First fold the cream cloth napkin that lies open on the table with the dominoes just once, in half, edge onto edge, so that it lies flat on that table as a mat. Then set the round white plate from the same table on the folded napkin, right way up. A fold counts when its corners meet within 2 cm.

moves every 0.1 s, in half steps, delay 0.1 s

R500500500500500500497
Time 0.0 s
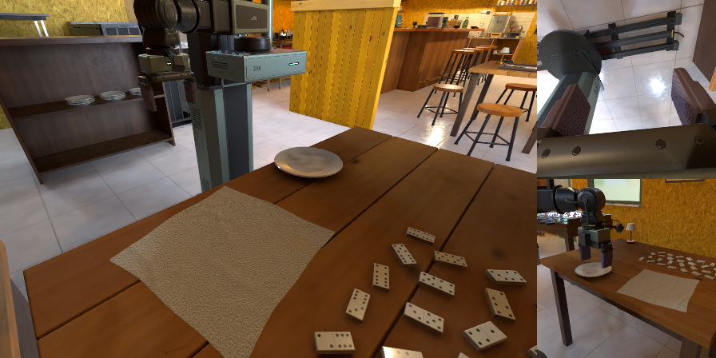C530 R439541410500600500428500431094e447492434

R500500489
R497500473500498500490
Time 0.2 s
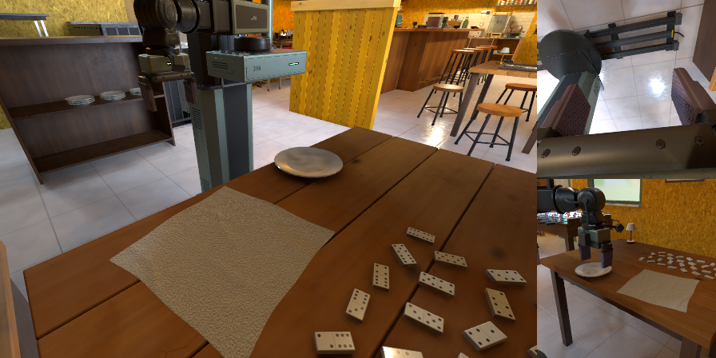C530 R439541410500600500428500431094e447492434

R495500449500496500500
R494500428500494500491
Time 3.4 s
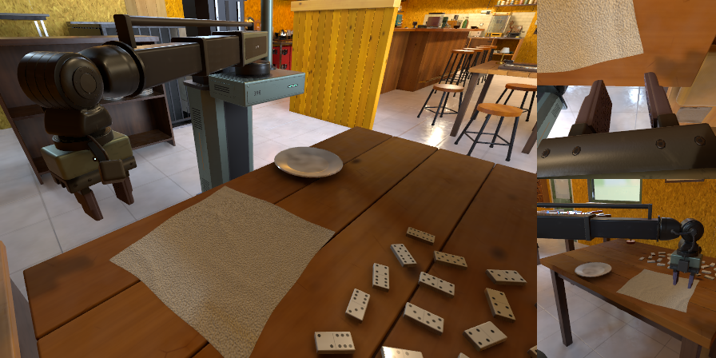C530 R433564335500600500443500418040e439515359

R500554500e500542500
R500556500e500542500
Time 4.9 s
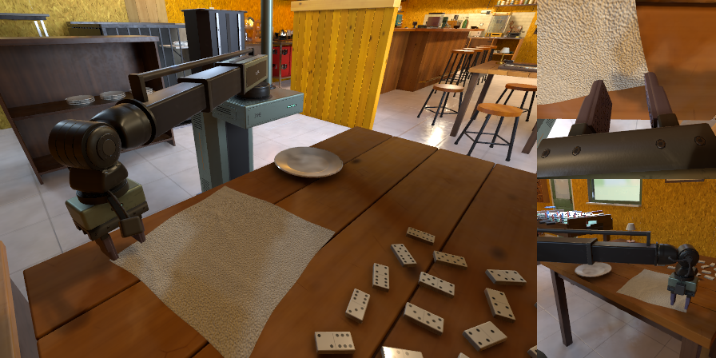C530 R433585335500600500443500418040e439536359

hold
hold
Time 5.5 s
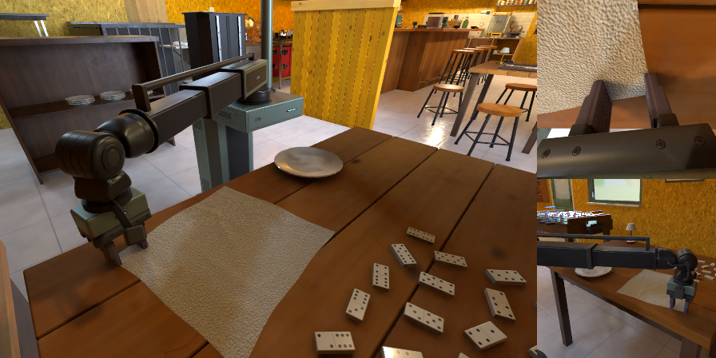C530 R433588335500600500443500418039e439539359

R505502508500500500490
R505502508500500500490
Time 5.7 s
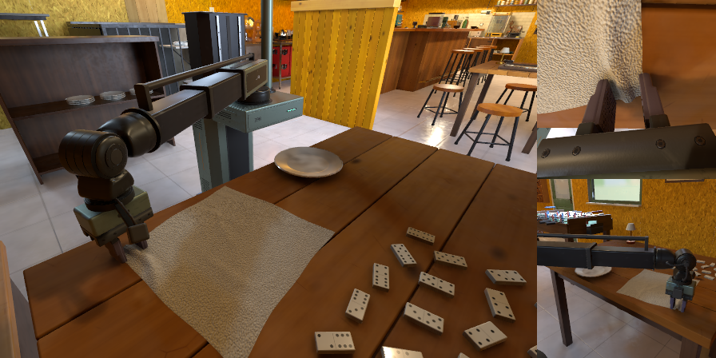C530 R434588336500600500443500418024e440539360

R506502507500500500490
R508502507500500500490
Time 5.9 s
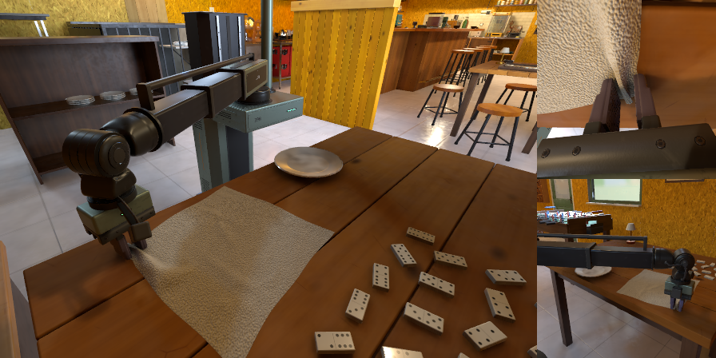C530 R434588337500600500443500418014e440539361

R506502507500500500493
hold
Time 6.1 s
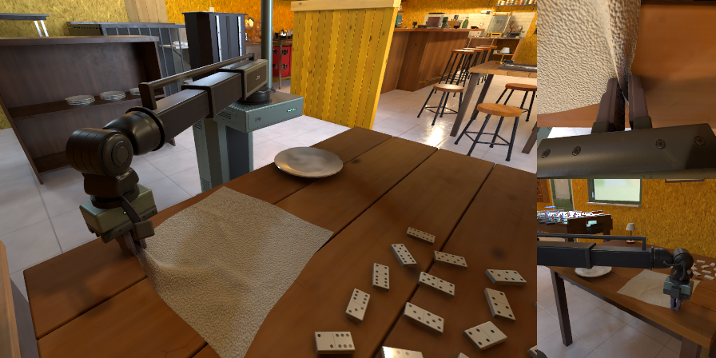C530 R435588338500600500443500418004e441539362

R502502501
R502502501497500503500
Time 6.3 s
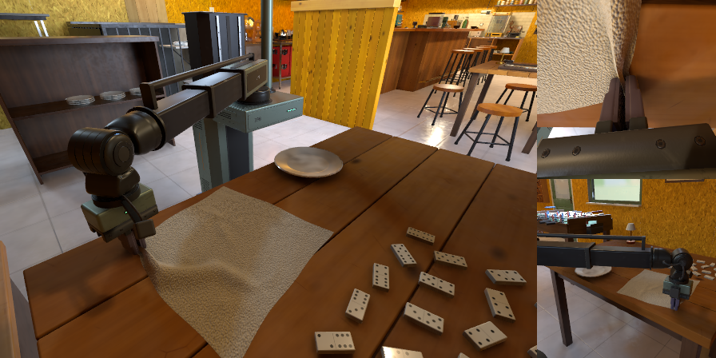C530 R435588338500600500443499418004e441539362

R502502501491500507500
R502500501483500511500
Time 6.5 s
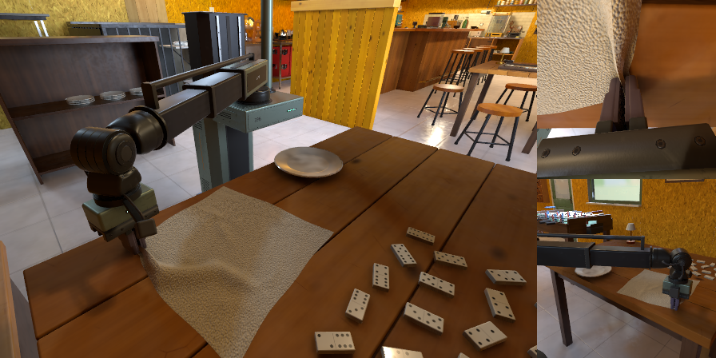C530 R435588338498600497443497418003e442539363

R502498501477500515495
R502494501472500519500
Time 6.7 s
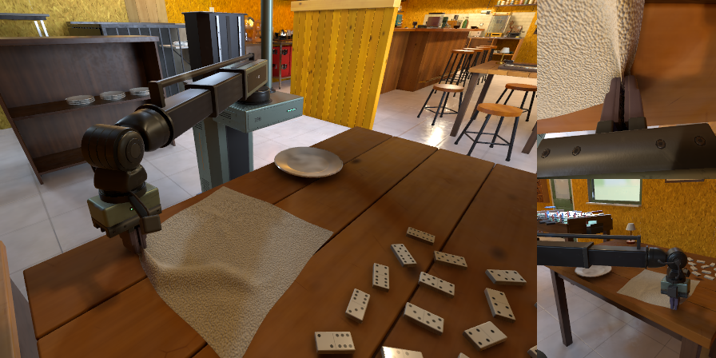C530 R435588338493599490443488418003e444539366

R501488503469500521500
R502480505469500521500
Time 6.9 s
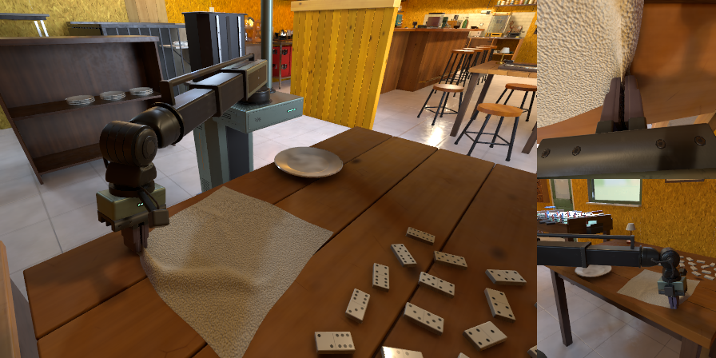C530 R436587338486597480445475420002e447540371

R505474508469500521500
R509472512468500523500
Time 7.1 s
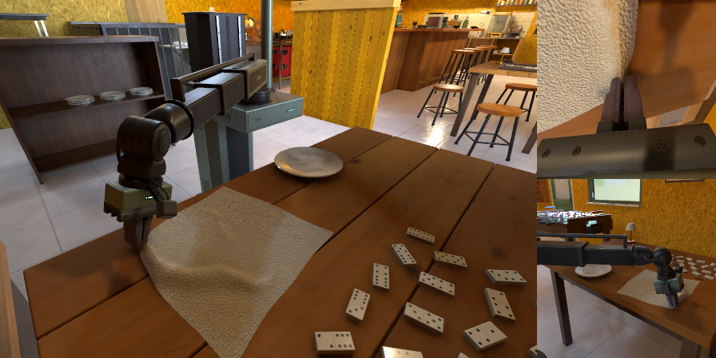C530 R436585339479593469447462424002e450540377

R510468514470500523500
R515464523470500523500
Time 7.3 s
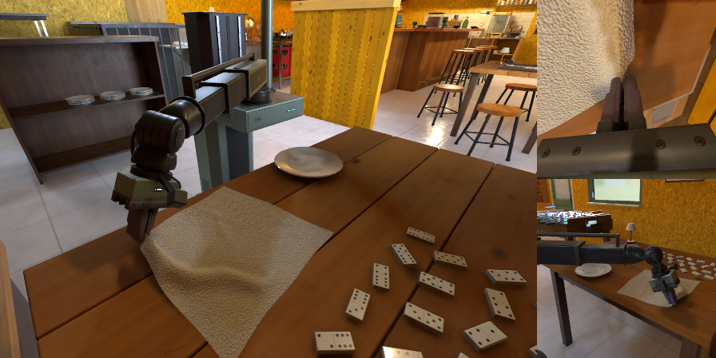C530 R437581340471586458451449429002e455539383

R522462534469500521500
R531462550472500519500
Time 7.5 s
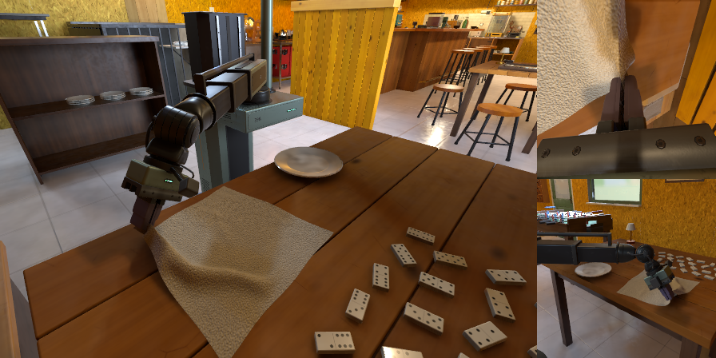C530 R439578343464578449456438436002e459539390

R541464564474500518500
R550472574483500513500
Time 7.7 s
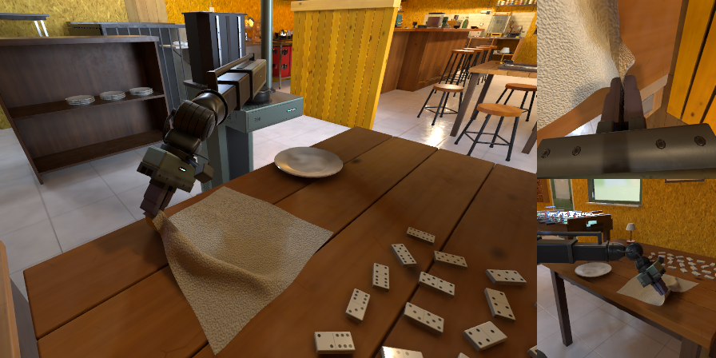C530 R443574349459570441460429442002e464539400

R552484579489500507500
R552498579497500501500
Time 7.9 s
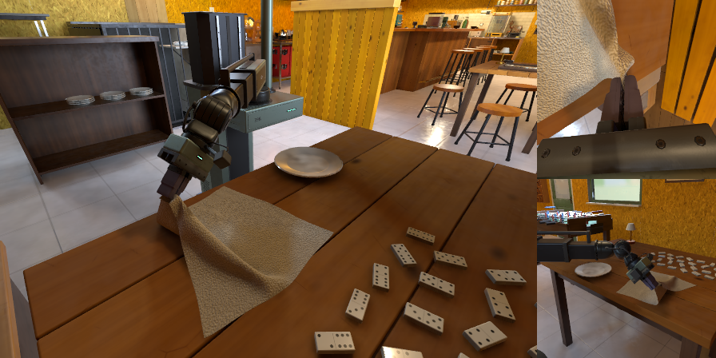C530 R448571358457565437463424447002e470539410

R552512579508500495500
R549526575517500489500
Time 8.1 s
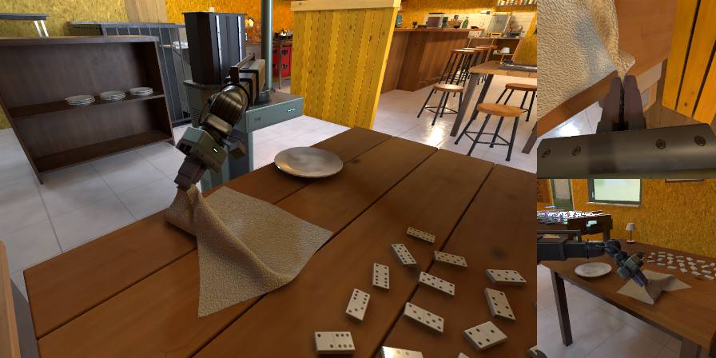C530 R454571366457565437463424447002e476539420

R544536567525500484500
R535540551528500481500
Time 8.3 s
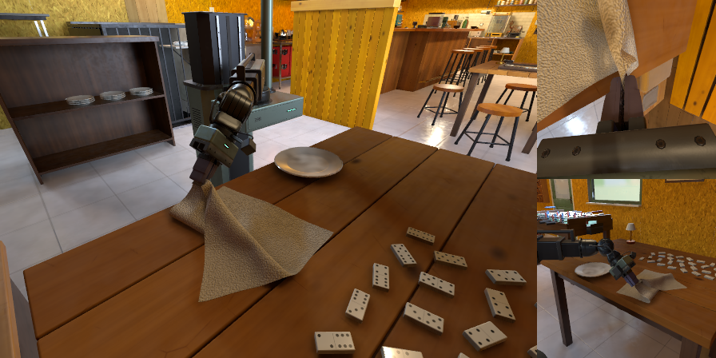C530 R459574375460571442459430442002e479539427

R527540537531500479500
R518536526531500479500
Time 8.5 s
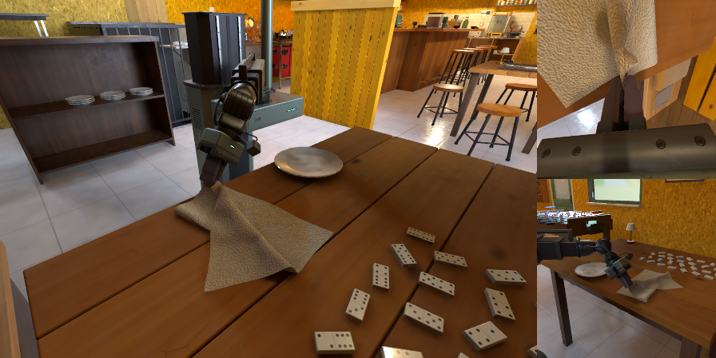C530 R463578380465579450455439435002e480539429

R511530517528500481500
R507522511521498484500
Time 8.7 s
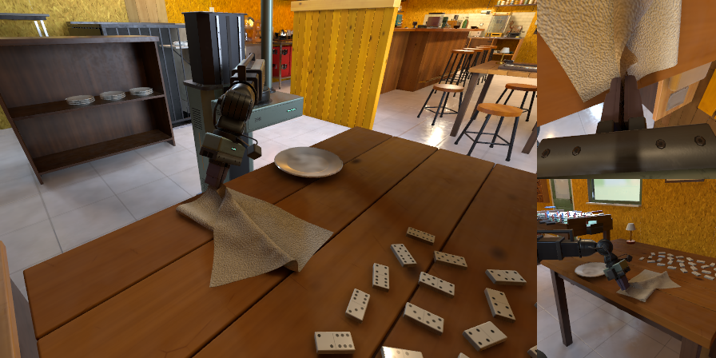C530 R465582382471587459451450429002e480539428

R504514506514498490500
R501506503508500495500
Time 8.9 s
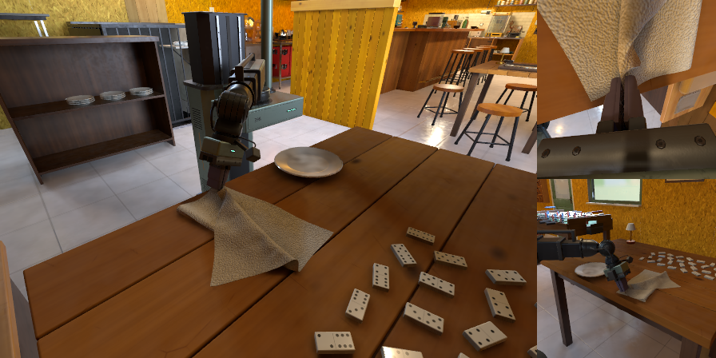C530 R465584384476591465449458425002e478539426

hold
hold
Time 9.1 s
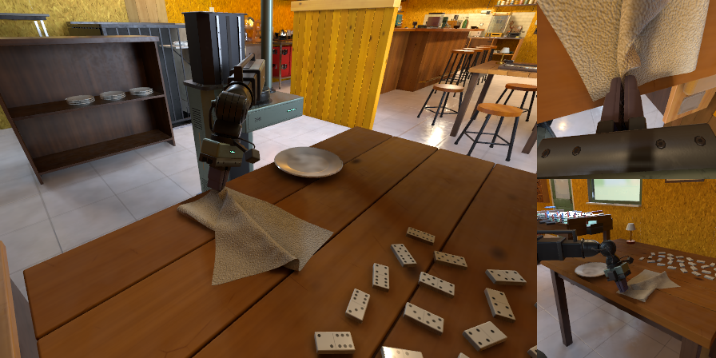C530 R465584384477592467448460424002e478539425

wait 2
R501500498500500500522
hold
R500500500
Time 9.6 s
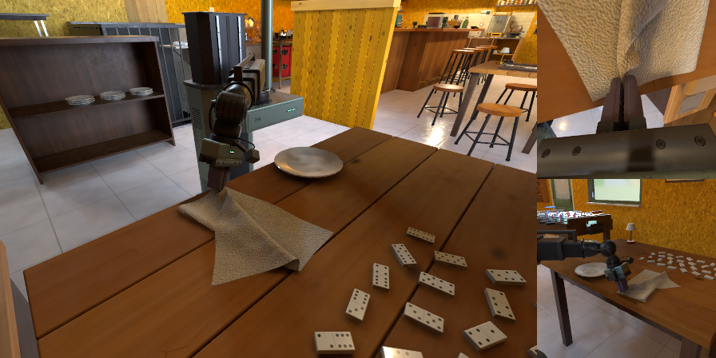C530 R465584383478592467448460424002e478539424

hold
hold
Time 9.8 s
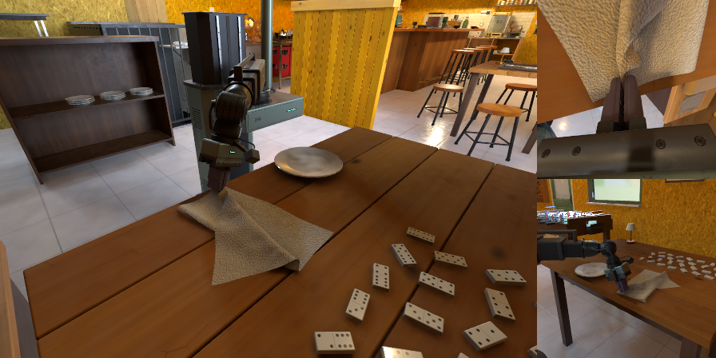C530 R465584383477592467448460424002e478539424

hold
R500498500497500501504
